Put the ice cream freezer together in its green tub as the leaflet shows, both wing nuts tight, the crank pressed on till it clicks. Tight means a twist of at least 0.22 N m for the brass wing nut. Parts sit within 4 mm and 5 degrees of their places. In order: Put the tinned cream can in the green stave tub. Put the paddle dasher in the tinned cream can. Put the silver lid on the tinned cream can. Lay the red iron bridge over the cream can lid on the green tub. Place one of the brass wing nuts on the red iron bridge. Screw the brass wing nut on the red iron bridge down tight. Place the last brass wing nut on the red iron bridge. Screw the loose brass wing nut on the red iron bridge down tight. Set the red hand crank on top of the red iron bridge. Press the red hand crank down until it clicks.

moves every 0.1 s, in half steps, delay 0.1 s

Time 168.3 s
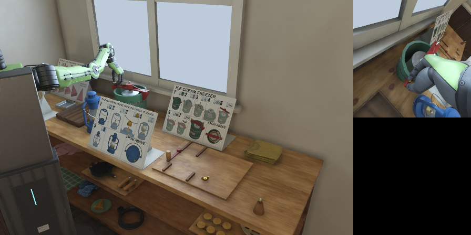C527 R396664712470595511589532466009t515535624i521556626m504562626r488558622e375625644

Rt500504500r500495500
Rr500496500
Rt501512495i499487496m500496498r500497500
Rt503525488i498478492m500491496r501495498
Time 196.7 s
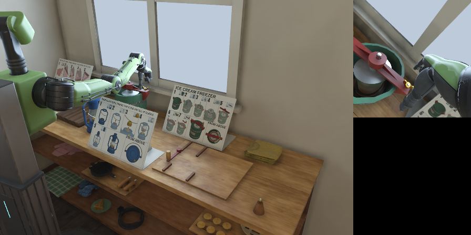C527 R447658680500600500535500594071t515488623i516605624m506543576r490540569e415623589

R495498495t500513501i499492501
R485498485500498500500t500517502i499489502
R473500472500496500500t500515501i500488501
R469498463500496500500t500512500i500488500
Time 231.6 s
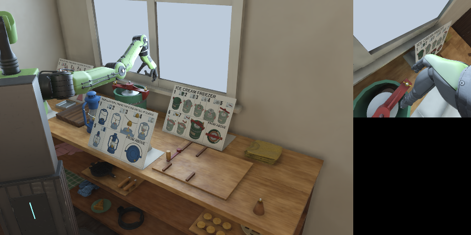C527 R450644682461590519588543478095t516491624i523602626m506602627r490539574e418614614

Rr500500496
hold
hold
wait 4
B500500497
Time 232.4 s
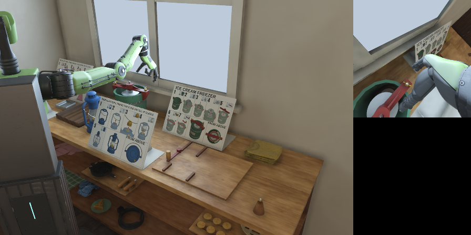C527 R450644682461590519588543478096t515488623i524605624m506606626r490540566e418614614

B500500491
B500500481
B500500472
R502500498 B500500464
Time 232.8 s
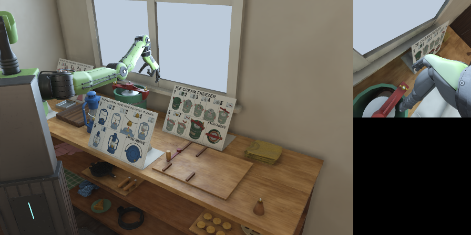C527 R456644678462590521587543475096t515488623i524605624m506606626r490540566e420614612

R502500498 B500500457
R502500498 B500500449
B500500442
R502498498 B500500436
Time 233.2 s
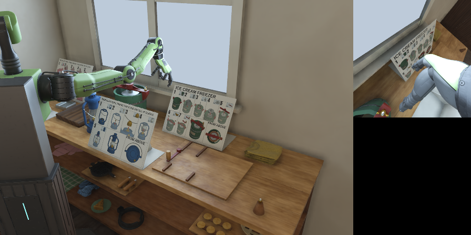C527 R477644661465590525583543464096t515488623i524605624m506606626r490540566e432614601

B500500431
R500498498 B500500426
B500500422
B500500419
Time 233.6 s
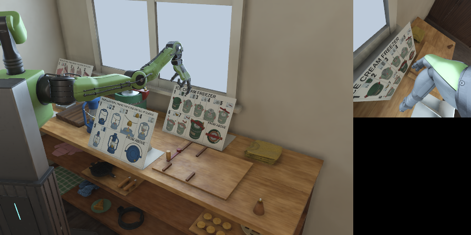C527 R505644629471590532574543448096t515488623i524605624m506606626r490540566e447614581

B500500417
B500500415
B500500414
B500500415
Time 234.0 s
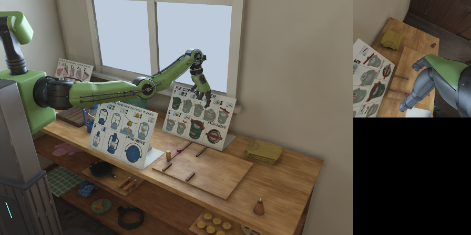C527 R528644585479590538559543431096t515488623i524605624m506606626r490540566e461614552

B500500416
B500500418
B500500420
B500500424
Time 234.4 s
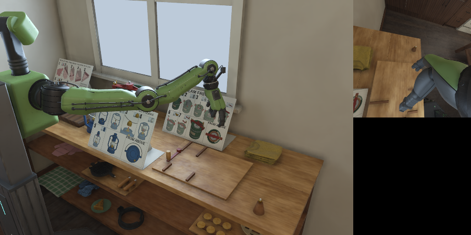C527 R540644537489590542540543419096t515488623i524605624m506606626r490540566e467614522

B500500429
B500500435
B500500441
B500500448
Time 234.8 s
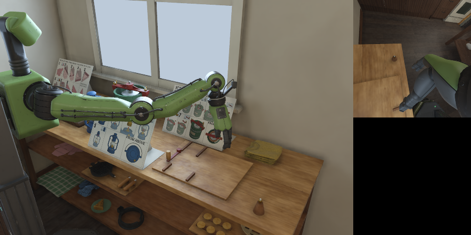C527 R540644496498590544523543413096t515488623i524605624m506606626r490540566e465614495

R500500502 B500500455
R499500504 B500500462
B500500470
R499500504 B500500479
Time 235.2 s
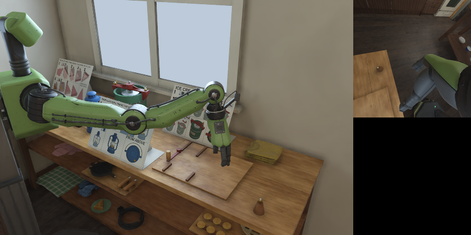C527 R537644470504590544512543410096t515488623i524606624m506606626r490540566e462614477

B500500488
R501500504
hold
R500500502
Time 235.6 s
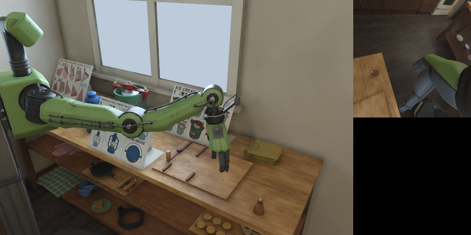C527 R535644465505590543509543410096t515488623i524606624m506606626r490540566e460614472

hold
hold
hold
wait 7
R499512524496486501500t500506502i500497501m500498500
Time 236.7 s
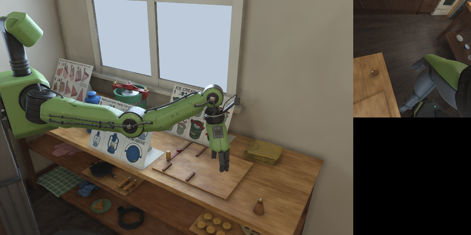C527 R535644465505590543509543410096t515488623i524606624m506606626r490540566e460614473

R496524548493470505500t500517502i500489501m500490500
R494534560491462506500t500517502i500488501m500489500
R494532560491462504500t500512500i500489500m500489500
R492532560493464505500t500509499i500490499m500489499
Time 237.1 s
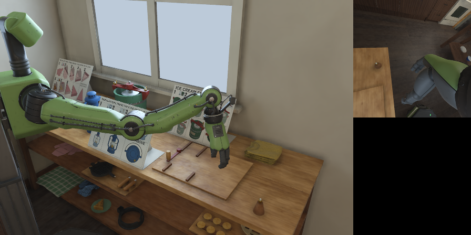C527 R534649474494592538527538412077t515503625i524594626m506596626r490540566e460619476

R490532557493464505500t500509500i500489500m500489500
R490532559493462503500i500490500m500488500
R490532559493462503500i500495500m500495500
R488532561494464501500t500499500i500499500m501500500
